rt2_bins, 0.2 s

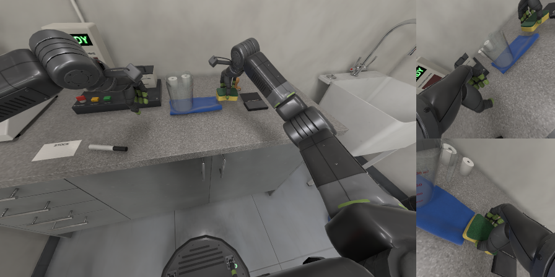R 703 -224 72, 0 0 -100, 100 -1 0, 50, tips 16 10 125, 21 75 126, 4 74 125, -13 71 122, -28 70 110. L 551 121 139, 13 -4 -99, -95 28 -14, 37, tips 15 -20 124, 21 -73 125, 4 -73 125, -12 -74 122, -28 -75 109. Camera 122 -17 413, 66 -15 -74, -20 -98 2

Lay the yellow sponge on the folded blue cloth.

0 132 158 127 128 128 127 163 128 128 128 128 128 128 128 128 128 128 128 128 128 128 128 128 128 128 128 128 128 156 128 128 128 128 128 128 128 128 128 128 128 128 128 128 128
